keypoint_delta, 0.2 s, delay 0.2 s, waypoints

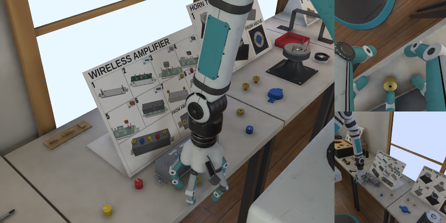R 84 689 640, 0 100 -1, -73 0 69, 83, tips 0 -49 146, 47 -15 147, 29 40 147, -29 40 147, -47 -15 146. Base. Camera 1505, 0 58 81, 100 0 0

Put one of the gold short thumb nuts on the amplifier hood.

R500501502490500509509500492t500503499i494502499m497496499r503496499l505502500 B500500500
